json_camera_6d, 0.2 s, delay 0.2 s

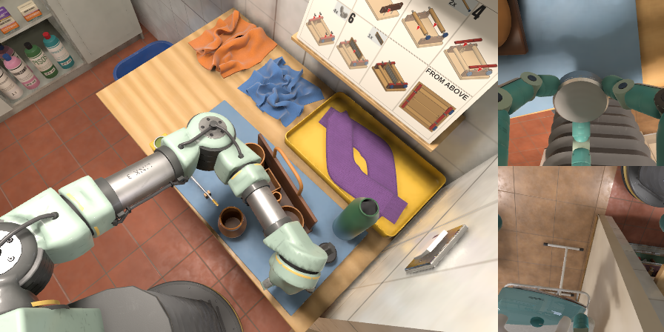R 212 615 394, 0 40 92, -36 -85 37, 142, tips 0 -82 147, 71 41 147, -71 41 147. L 86 257 771, 0 41 91, 84 50 -22, 42, tips 0 29 145, 25 -15 145, -25 -14 145. Base. Camera 891, 0 -40 -92
{"right": {"position": [0.212, 0.615, 0.394], "rotation": [-0.932, 0.331, -0.146, -0.362, -0.854, 0.374], "gripper": 0.142, "thumb": [0.000, -0.082, 0.147], "index": [0.071, 0.041, 0.147], "middle": [-0.071, 0.041, 0.147]}, "left": {"position": [0.086, 0.257, 0.771], "rotation": [0.550, -0.764, 0.337, 0.835, 0.502, -0.224], "gripper": 0.042, "thumb": [0.000, 0.029, 0.145], "index": [0.025, -0.015, 0.145], "middle": [-0.025, -0.014, 0.145]}, "base": [0.000, 0.000, 0.000]}

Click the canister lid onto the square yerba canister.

{"right": {"position": [0.211, 0.614, 0.394], "rotation": [-0.932, 0.331, -0.146, -0.361, -0.854, 0.374], "gripper": 0.142, "thumb": [0.000, -0.082, 0.147], "index": [0.071, 0.041, 0.147], "middle": [-0.071, 0.041, 0.147]}, "left": {"position": [-0.001, 0.164, 0.766], "rotation": [0.513, -0.784, 0.349, 0.858, 0.470, -0.205], "gripper": 0.027, "thumb": [0.000, 0.003, 0.133], "index": [-0.007, 0.004, 0.125], "middle": [0.007, 0.004, 0.126]}, "base": [0.000, 0.000, 0.000]}
